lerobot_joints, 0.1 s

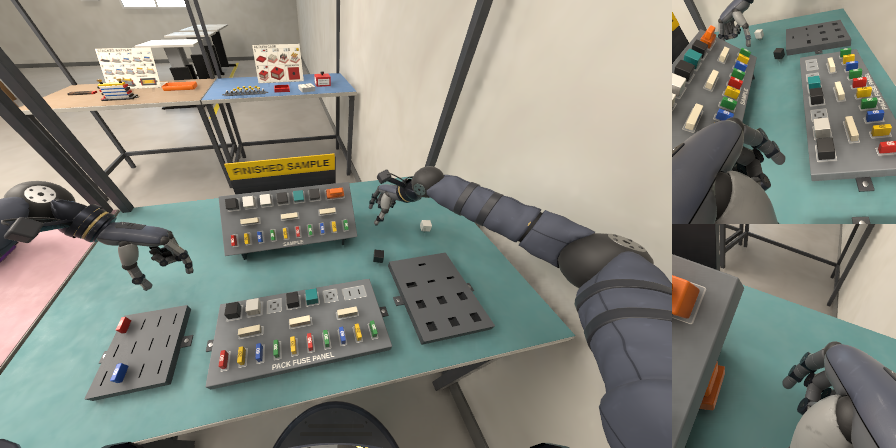R joints 73 38 -80 81 69 -48 46, 664 -122 68, -7 35 -93, 99 12 -3, 41, tips 15 8 124, 15 85 125, 6 43 74, -10 40 66, -21 39 60. L joints 62 85 -64 100 130 -78 -43, 387 354 140, -37 -20 -91, -49 87 0, 42, tips 15 -8 124, 15 -86 125, 6 -44 74, -10 -40 66, -22 -39 59. Torso joints 687. Base. Head 0 45. Camera 131 0 551, 71 0 -71, 0 -100 0
{"right_j1.pos": 73.3, "right_j2.pos": 37.5, "right_j3.pos": -79.5, "right_j4.pos": 80.9, "right_j5.pos": 68.8, "right_j6.pos": -48.4, "right_j7.pos": 46.0, "right_grip.pos": 43, "right_thumb_x.pos": 14.9, "right_thumb_y.pos": 8.2, "right_thumb_z.pos": 124.2, "right_index_x.pos": 15.1, "right_index_y.pos": 85.4, "right_index_z.pos": 125.2, "right_middle_x.pos": 5.9, "right_middle_y.pos": 43.1, "right_middle_z.pos": 73.9, "right_ring_x.pos": -9.6, "right_ring_y.pos": 40.1, "right_ring_z.pos": 65.6, "right_little_x.pos": -21.2, "right_little_y.pos": 39.1, "right_little_z.pos": 59.7, "left_j1.pos": 61.8, "left_j2.pos": 85.0, "left_j3.pos": -64.4, "left_j4.pos": 100.4, "left_j5.pos": 130.0, "left_j6.pos": -78.5, "left_j7.pos": -42.7, "left_grip.pos": 43, "left_thumb_x.pos": 14.8, "left_thumb_y.pos": -8.1, "left_thumb_z.pos": 124.1, "left_index_x.pos": 15.0, "left_index_y.pos": -85.6, "left_index_z.pos": 125.1, "left_middle_x.pos": 6.2, "left_middle_y.pos": -43.6, "left_middle_z.pos": 74.4, "left_ring_x.pos": -9.8, "left_ring_y.pos": -40.1, "left_ring_z.pos": 65.7, "left_little_x.pos": -21.5, "left_little_y.pos": -39.0, "left_little_z.pos": 59.2, "t1.pos": 687.4, "forward.pos": 0.0, "left.pos": 0.0, "turn_left.pos": 0.0, "pan.pos": 0.1, "tilt.pos": 45.0}

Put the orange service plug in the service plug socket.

{"right_j1.pos": 70.7, "right_j2.pos": 36.6, "right_j3.pos": -76.0, "right_j4.pos": 74.4, "right_j5.pos": 81.3, "right_j6.pos": -44.1, "right_j7.pos": 30.9, "right_grip.pos": 43, "right_thumb_x.pos": 15.0, "right_thumb_y.pos": 8.1, "right_thumb_z.pos": 124.2, "right_index_x.pos": 15.1, "right_index_y.pos": 85.6, "right_index_z.pos": 125.2, "right_middle_x.pos": 5.9, "right_middle_y.pos": 43.2, "right_middle_z.pos": 74.1, "right_ring_x.pos": -9.7, "right_ring_y.pos": 40.1, "right_ring_z.pos": 65.2, "right_little_x.pos": -20.7, "right_little_y.pos": 39.0, "right_little_z.pos": 59.3, "left_j1.pos": 61.8, "left_j2.pos": 84.9, "left_j3.pos": -64.4, "left_j4.pos": 100.3, "left_j5.pos": 130.0, "left_j6.pos": -78.5, "left_j7.pos": -42.8, "left_grip.pos": 43, "left_thumb_x.pos": 14.8, "left_thumb_y.pos": -7.9, "left_thumb_z.pos": 124.1, "left_index_x.pos": 15.1, "left_index_y.pos": -85.4, "left_index_z.pos": 125.1, "left_middle_x.pos": 6.1, "left_middle_y.pos": -43.1, "left_middle_z.pos": 74.8, "left_ring_x.pos": -9.8, "left_ring_y.pos": -40.1, "left_ring_z.pos": 65.7, "left_little_x.pos": -21.4, "left_little_y.pos": -39.0, "left_little_z.pos": 59.3, "t1.pos": 687.3, "forward.pos": 0.2, "left.pos": 0.0, "turn_left.pos": 0.0, "pan.pos": 0.1, "tilt.pos": 45.0}
